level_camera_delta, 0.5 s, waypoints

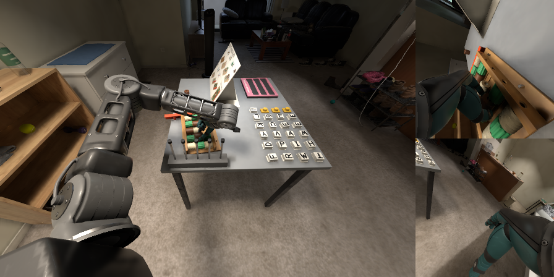R 409 395 -280, 0 100 0, 89 0 45, 96, tips 15 -12 123, 21 106 124, 4 106 125, -13 107 122. L -38 508 469, -54 82 -17, 18 -8 -98, 18, tips 14 -24 124, 15 -69 125, 6 -45 63, -10 -43 56. Base. Head 63 49. Camera 558, 0 75 66, 100 0 0

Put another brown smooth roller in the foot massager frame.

R501501500 L498508500500500500484t503486497i502513497m500500500r500500500 B500500500 E499500
